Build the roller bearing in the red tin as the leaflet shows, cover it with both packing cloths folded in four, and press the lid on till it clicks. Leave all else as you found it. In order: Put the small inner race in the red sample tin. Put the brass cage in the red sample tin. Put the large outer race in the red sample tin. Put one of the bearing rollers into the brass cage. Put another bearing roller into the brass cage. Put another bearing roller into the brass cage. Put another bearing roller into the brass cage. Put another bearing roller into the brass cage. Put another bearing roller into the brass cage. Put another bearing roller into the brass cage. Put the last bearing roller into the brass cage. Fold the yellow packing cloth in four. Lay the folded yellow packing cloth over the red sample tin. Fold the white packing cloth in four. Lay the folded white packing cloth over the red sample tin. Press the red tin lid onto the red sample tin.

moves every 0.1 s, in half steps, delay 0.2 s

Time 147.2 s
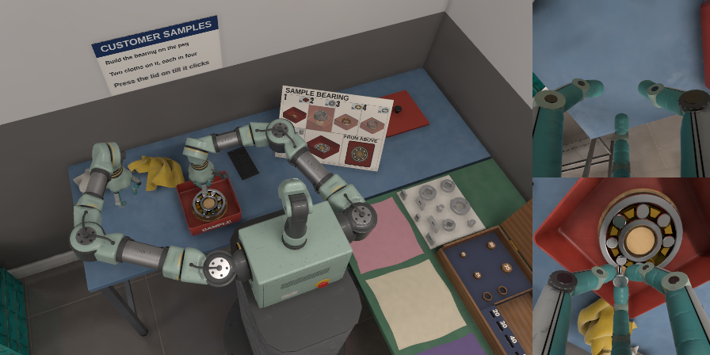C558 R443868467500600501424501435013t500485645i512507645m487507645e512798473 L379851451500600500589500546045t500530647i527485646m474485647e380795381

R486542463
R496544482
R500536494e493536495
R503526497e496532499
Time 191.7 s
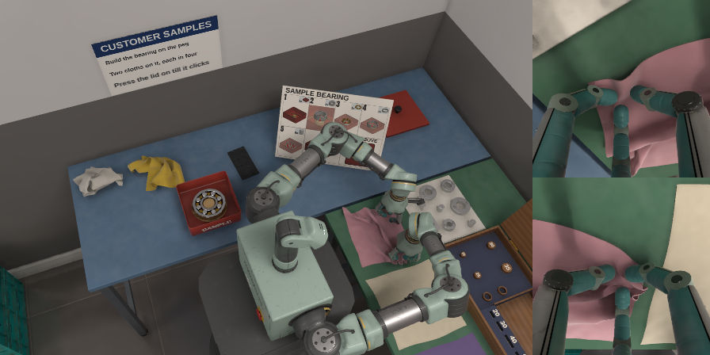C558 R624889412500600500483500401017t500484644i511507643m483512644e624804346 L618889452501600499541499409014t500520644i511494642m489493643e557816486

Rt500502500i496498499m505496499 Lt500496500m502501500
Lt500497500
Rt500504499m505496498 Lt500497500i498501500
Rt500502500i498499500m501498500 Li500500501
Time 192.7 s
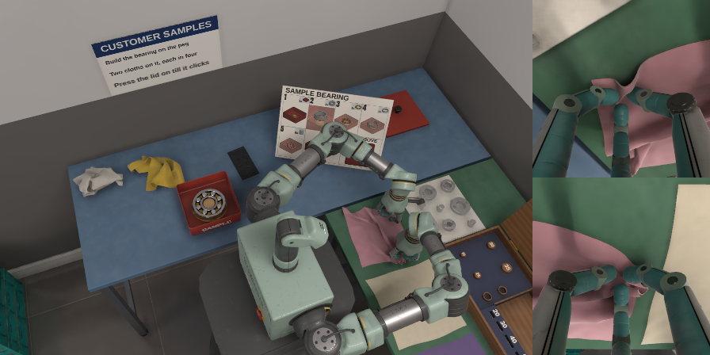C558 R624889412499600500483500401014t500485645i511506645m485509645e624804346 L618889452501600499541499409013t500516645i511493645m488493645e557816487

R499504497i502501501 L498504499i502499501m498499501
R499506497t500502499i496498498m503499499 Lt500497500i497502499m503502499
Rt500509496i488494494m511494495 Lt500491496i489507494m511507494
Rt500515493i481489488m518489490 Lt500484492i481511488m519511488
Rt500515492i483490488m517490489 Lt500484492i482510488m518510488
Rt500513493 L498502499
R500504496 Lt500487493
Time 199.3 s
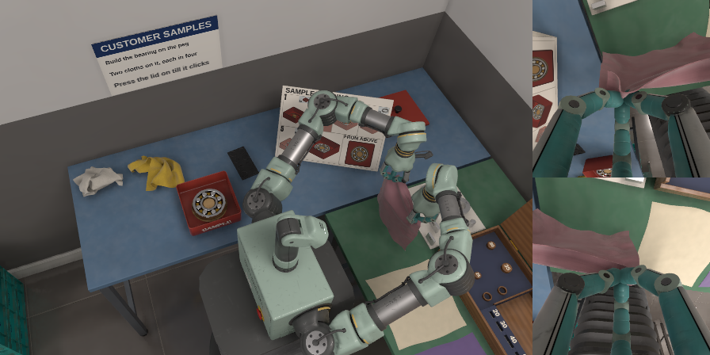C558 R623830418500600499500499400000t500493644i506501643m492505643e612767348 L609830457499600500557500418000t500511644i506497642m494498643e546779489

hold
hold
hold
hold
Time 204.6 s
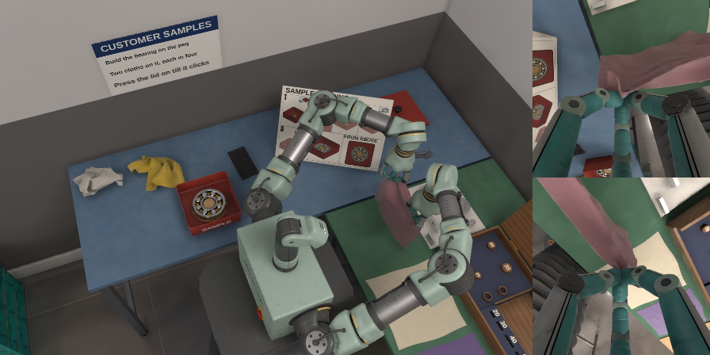C558 R623830418500600499568500427000t500493644i505502644m494502642e612767348 L609830457499600500557500418000t500511644i506497642m494498643e546779489

R499496497501538498500
R499496497501540498500
R497498497500536500500
R498498495500532500500m515493490
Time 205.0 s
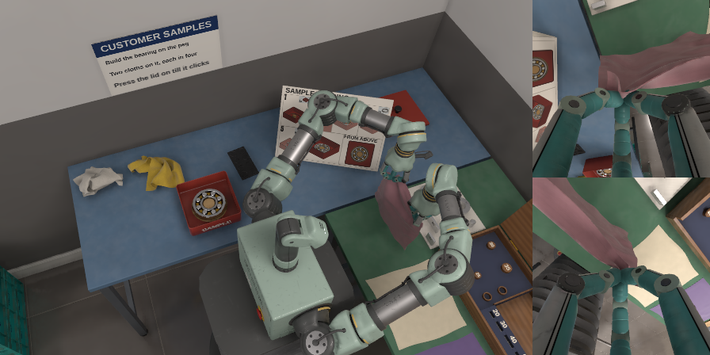C558 R623830418500600499553499415000t500493644i505502644m494502642e612767348 L609830457499600500557500418000t500511644i506497642m494498643e546779489

R498498495500524500500
R500498496502516501500
hold
R499498497
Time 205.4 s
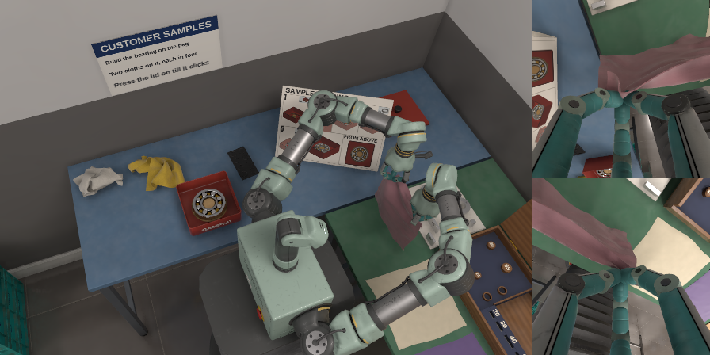C558 R623830418500600499536499407000t500493644i505502644m494502642e612767348 L609830457499600500557500418000t500511644i506497642m494498643e546779489

hold
hold
hold
hold
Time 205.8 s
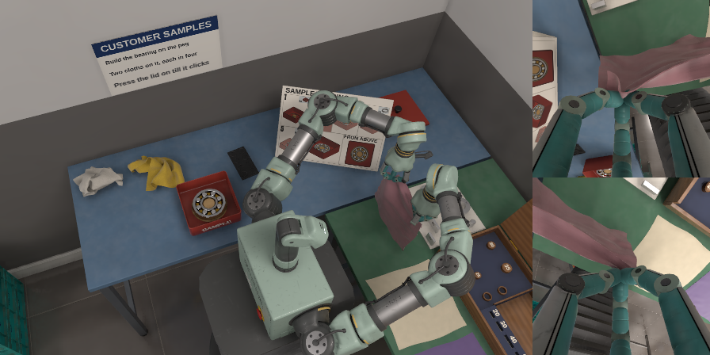C558 R623830418500600500533500406000t500493644i505502644m494502642e612767348 L609830457499600500557500418000t500511644i506497642m494498643e546779489

hold
R497498497500502500500 L495498496
R493498495 L493498495
R490498492 L489498494
R486498491500502500500 L486498491
R481498489500504500500 L481498489
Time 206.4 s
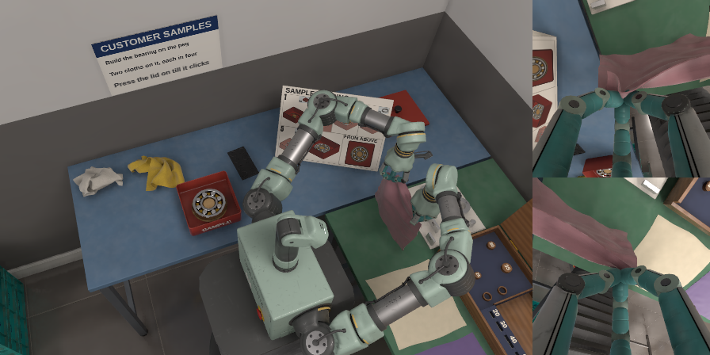C558 R623830418500600500532500405000t500493644i505502644m494502642e612767348 L608830457499600500557500418000t500511644i506497642m494498643e546779489

R475498487500506500500i481490486 L477498487
R471498485500508500500 L471500485
R468500484500508500500 L466500483
R463502480500508500500 L460502481
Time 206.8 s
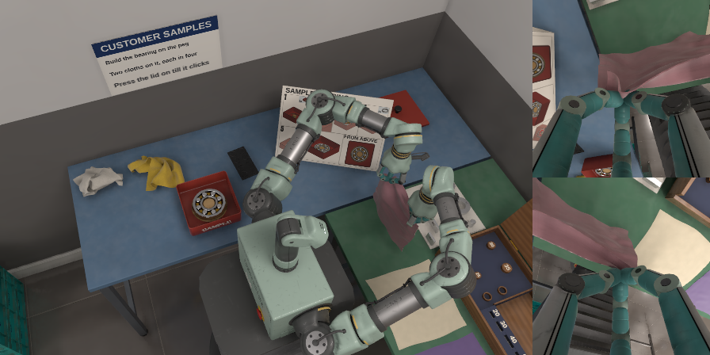C558 R619830416500600500529500404000t500493644i505502644m494502642e613767346 L605830456500600500557500418000t500511644i506497642m494498643e544780490

R459502478500510500500 L455502477
R453502476500510500500 L451502476
R450502475500512500500 L448502474
R444502473500512500500 L443502475
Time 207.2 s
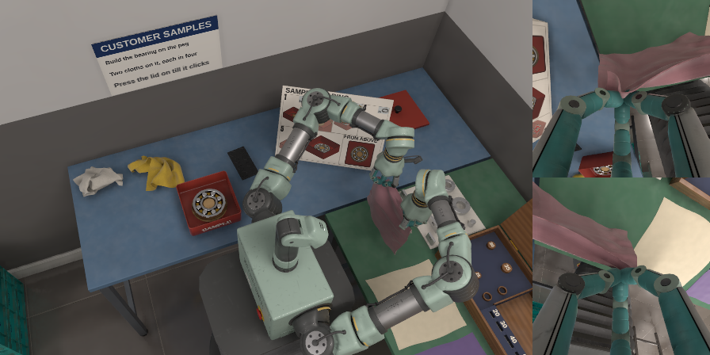C558 R613831413500600500524500403000t500493644i505502644m494502642e613766343 L598831453500600500557500418000t500511644i506497642m494498643e541780493

R443504470500514500500 L440502471
R441504470500514500500 L438502471
R439504469500514500500 L438504471
R441502470499514502500 L440502471
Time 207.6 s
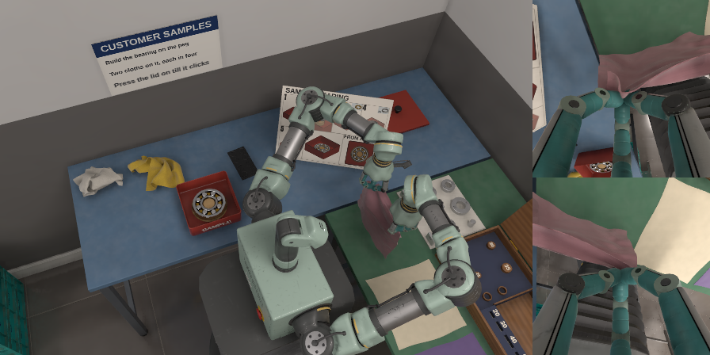C558 R604832409500600500517500401000t500493644i505502644m494502642e614765340 L588832448500600500557500418000t500511644i506497642m494498643e537782495

R442502472499514502500 L441502474
R448502474499512502500t500513492 L445502475
R453502476500512500500 L451502477
R459502478500510500500 L456502480
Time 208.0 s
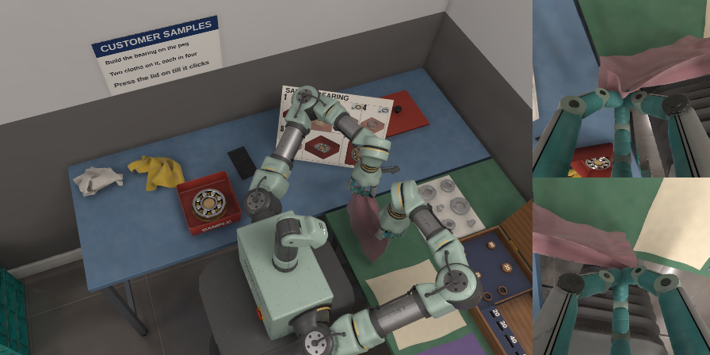C558 R595832405500600500510500400000t500493644i505502644m494502642e614764338 L580832445500600500557500418000t500511644i506497642m494498643e534782496

R462500482500510500500 L460500481
R466502483 L464500482
R470500484500506500500 L470498484
R474500488500506500500 L475498487
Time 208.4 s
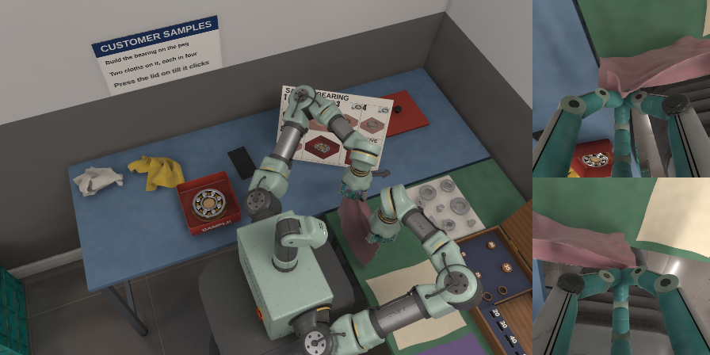C558 R588833401500600499503499400000t500493644i505502644m494502642e614763337 L572833441500600500557500418000t500511644i506497642m494498643e532783498

R481500489 L479498488
R486500491 L485498490
R490500492500502500500 L489498494
hold
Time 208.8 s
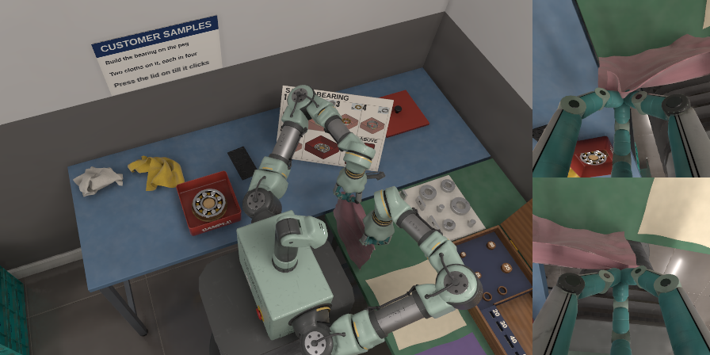C558 R584834400500600499501499400000t500493644i505502644m494502642e613763337 L568833440500600500557500418000t500511644i506497642m494498643e532783498

L497498497
hold
hold
hold
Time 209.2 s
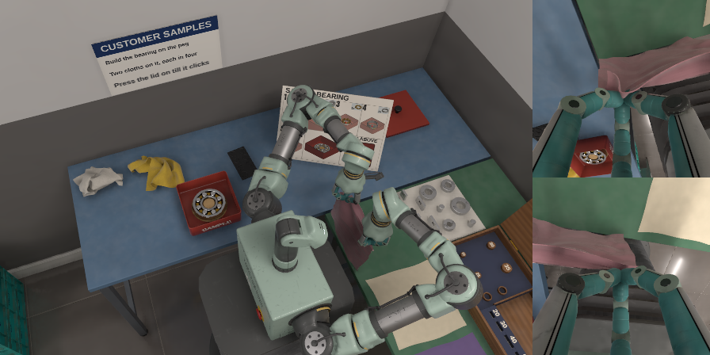C558 R584834400500600499500499400000t500493644i505502644m494502642e613763337 L568833440500600500557500418000t500511644i506497642m494498643e531783498

hold
hold
hold
hold
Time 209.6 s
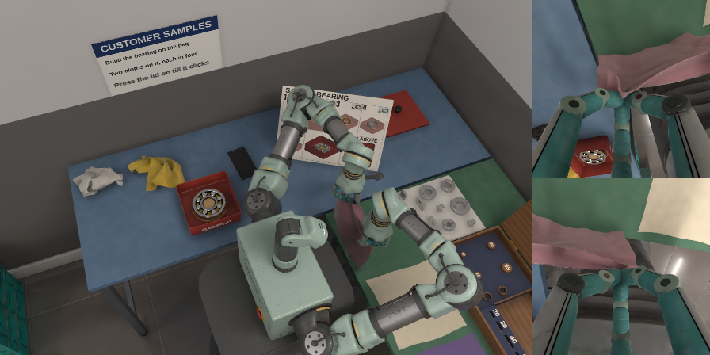C558 R584834400500600499500499400000t500493644i505502644m494502642e613763337 L568834439499600500557500418000t500511644i506497642m494498643e531783498

hold
hold
hold
hold
hold
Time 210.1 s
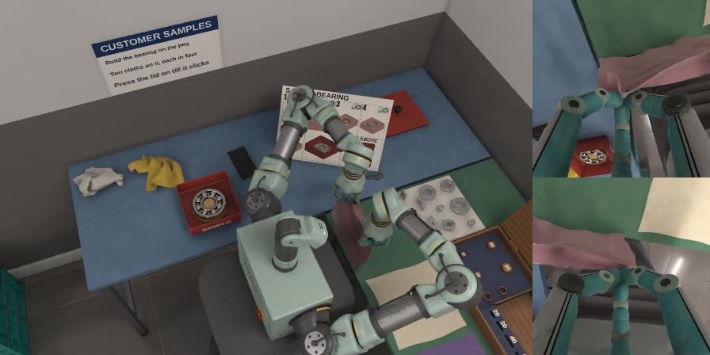C558 R584834400500600499500499400000t500493644i505502644m494502642e613763337 L568834439499600500557500418000t500511644i506497642m494498643e531783498

hold
hold
R501500498 L499500497
R501504498 L501502498
R504510500 L504508500
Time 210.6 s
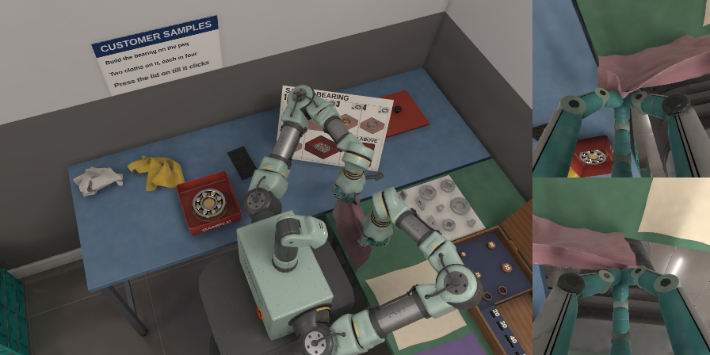C558 R584834400500600499500499400000t500493644i505502644m494502642e613763337 L568834439499600500557500418000t500511644i506497642m494498643e531783498

R506514500 L508514501
R510520502 L512520502
R516522504 L518522504
R523524506 L525522507
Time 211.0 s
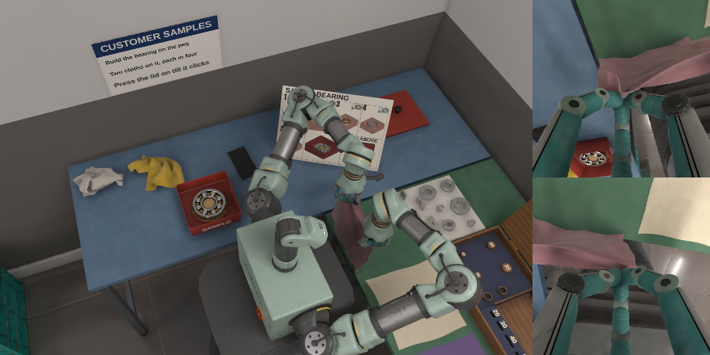C558 R585836400500600499500499400000t500493644i505502644m494502642e614764338 L569835440499600500557500418000t500511644i506497642m494498643e532784498

R531522509 L531522509
R535522509 L533522510
R534520511 L534522511
R535522509 L534522511
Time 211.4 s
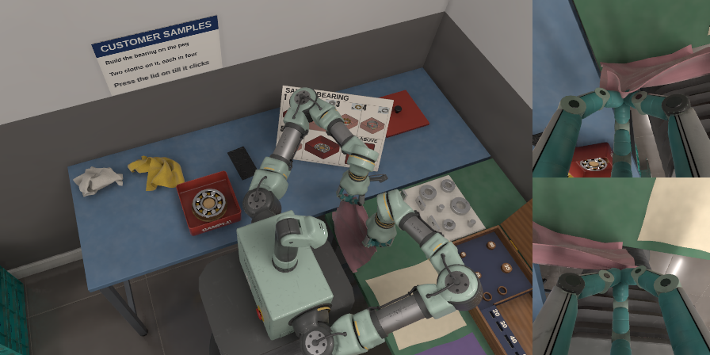C558 R590840402500600499500499400000t500493644i505502644m494502642e616768338 L574840442499600500557500418000t500511644i506497642m494498643e534787498

R533524508 L534524511
R533526508 L533526510
R531528509 L531526509
R531528509 L531528509
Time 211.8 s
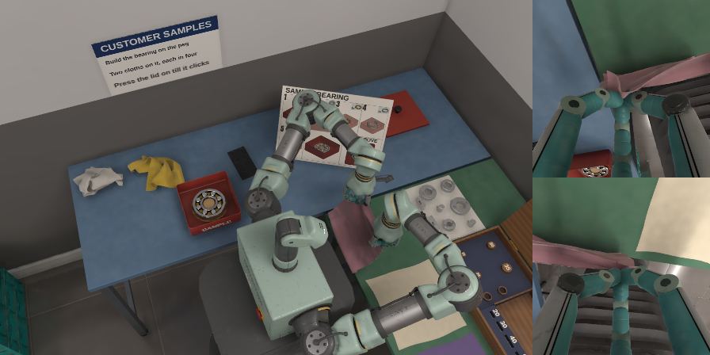C558 R596845404500600499500499400000t500493644i505502644m494502642e617771339 L580845444499600500557500418000t500511644i506497642m494498643e536790498

R529528509 L531528509
R530528507 L531528509
R530528507 L531528509
R530530507 L529528509
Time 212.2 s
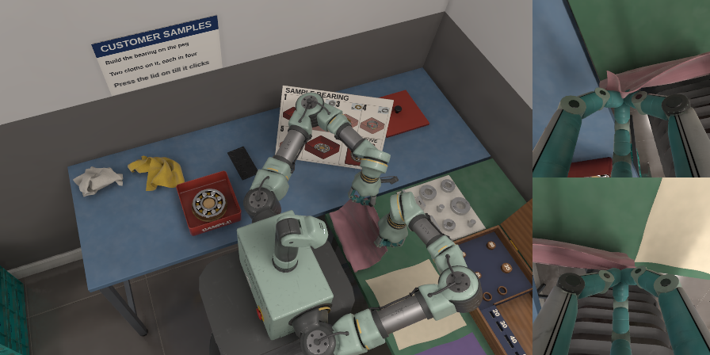C558 R600849406500600499500499400000t500493644i505502644m494502642e618774340 L585849446499600500557500418000t500511644i506497642m494498643e537792498

R531530507 L531530509
R531528507 L531528509
R529528509 L529528509
R527526508 L527526508
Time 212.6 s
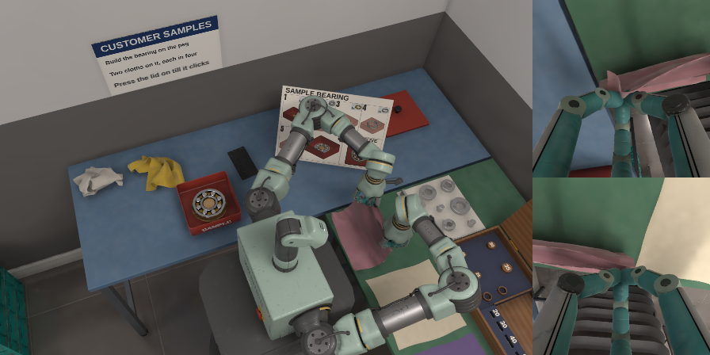C558 R606854407500600499500499400000t500493644i505502644m494502642e620777341 L590854448499600500557500418000t500511644i506497642m494498643e540795497

R523526506 L524524509
R521520506 L521522508
R518516504 L518516504
R512510502 L512510502
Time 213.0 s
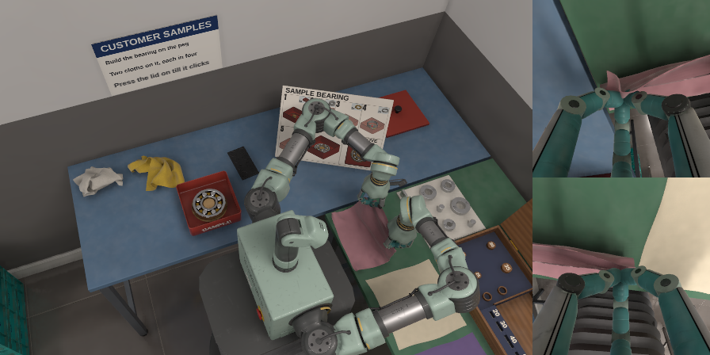C558 R611860409500600499500499400000t500493644i505502644m494502642e621782342 L595860450499600500557500418000t500511644i506497642m494498643e543798496

R507508498 L508506501
hold
R501500498
hold
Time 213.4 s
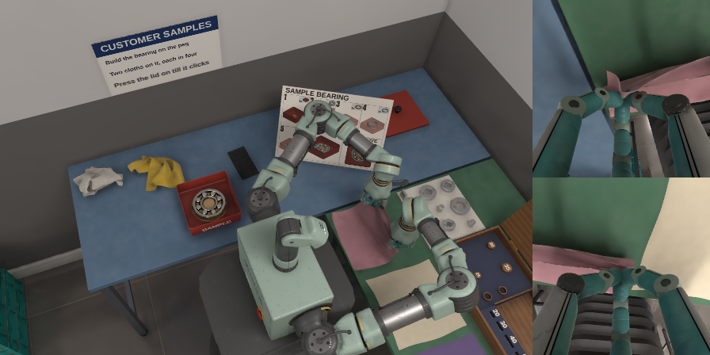C558 R612862410500600499500499400000t500493644i505502644m494502642e621783343 L597862451499600500557500418000t500511644i506497642m494498643e543799496

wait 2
R501500498 L501498498
R503502497 L503502499
R507506498 L506506500
R511510500 L510510502
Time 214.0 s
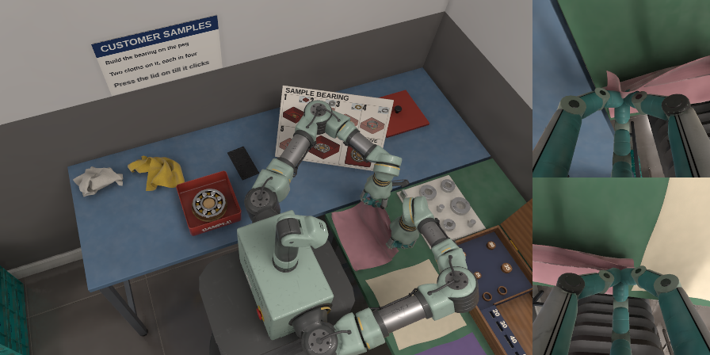C558 R613862410500600499500499400000t500493644i505502644m494502642e621783343 L597862451499600500557500418000t500511644i506497642m494498643e543799496

R516514504 L516514504
R519518505 L521518506
R523522506 L524522509
R526526505 L528526510
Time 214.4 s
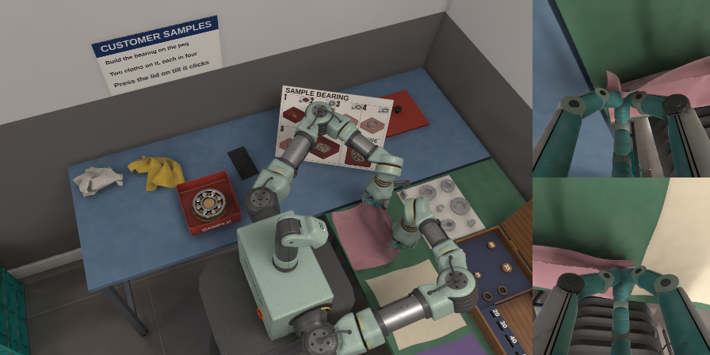C558 R615864411500600499500499400000t500493644i505502644m494502642e621785343 L599864451499600500557500418000t500511644i506497642m494498643e544800495

R528528506 L529528509
R530528507 L531528509
R529528509 L531528509
R529528509 L530528511
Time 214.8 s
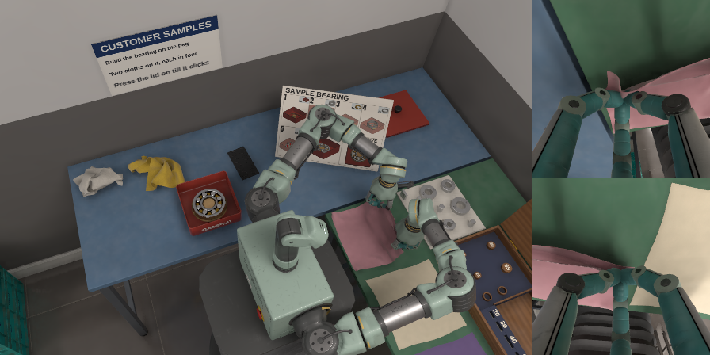C558 R619869412500600499500499400000t500493644i505502644m494502642e622788345 L604869453499600500557500418000t500511644i506497642m494498643e547802494

R527528508 L530526511
R528530506 L528526510
R530530507 L528528510
R530528505 L530530511
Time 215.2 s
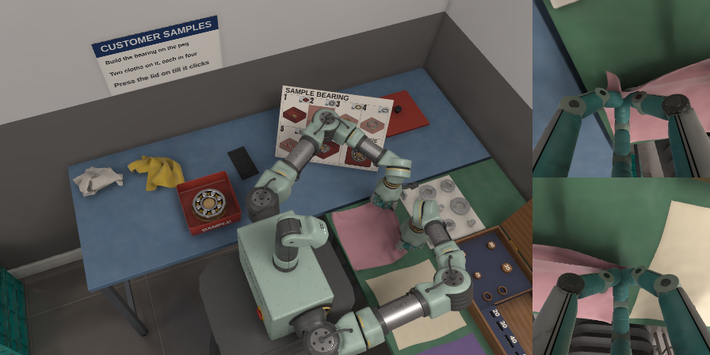C558 R624874414500600499500499400000t500493644i505502644m494502642e622793347 L610874456499600500557500418000t500511644i506497642m494498643e550805492

R530528507 L530530511
R530528507 L528530510
R527530508 L528530510
R525530507 L526528510
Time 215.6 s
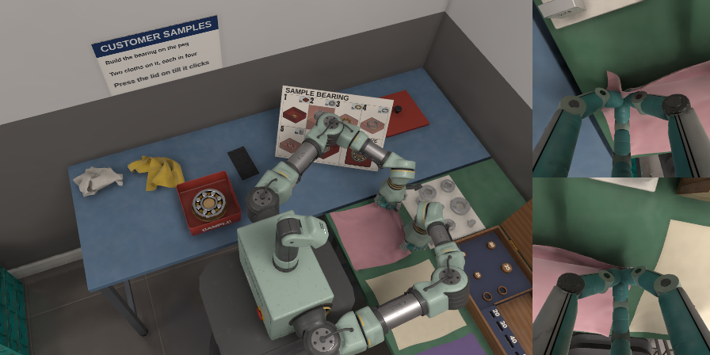C558 R630880416500600499500499400000t500493644i505502644m494502642e622798350 L615880458499600500557500418000t500511644i506497642m494498643e554809490

R524528505 L524528509
R522526504 L523526508
R518522503 L519522507
R515516501 L515516506
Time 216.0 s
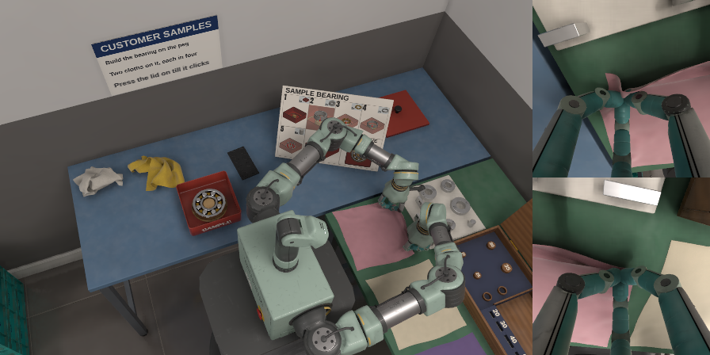C558 R634885417500600499500499400000t500493644i505502644m494502642e621802352 L619885460499600500557500418000t500511644i506497642m494498643e556812488

R510510502 L510510502
R506506500 L507506498
hold
hold
